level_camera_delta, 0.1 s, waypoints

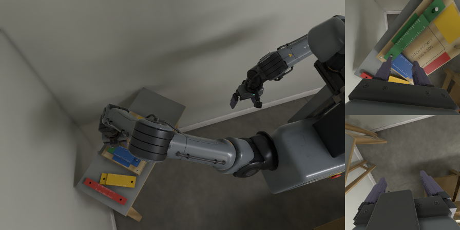R 345 937 544, 0 100 0, 96 0 28, 94. L -214 1033 377, 0 100 0, 99 0 11, 54. Base. Camera 1132, 2 89 45, 100 -3 0

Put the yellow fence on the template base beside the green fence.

R500500500 L497501476500475500500 B500501500
